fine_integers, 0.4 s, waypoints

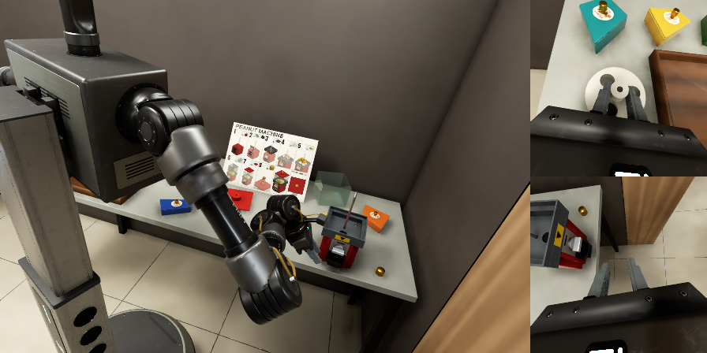R 403 -511 163, 34 -52 -78, -84 -55 0, 32. L 184 707 30, 73 15 -67, 20 -98 0, 27. Base. Camera -283 -727 841, 72 46 -52, 60 -79 13
40327,-51104,16260,23730,-12856,8331,3165,18404,70655,2989,-27832,-2856,-12417,2669,0,0,0

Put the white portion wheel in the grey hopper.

40330,-51116,16258,23728,-12853,8332,3165,18367,70069,6875,-27828,-2874,-12404,0,-15,0,1
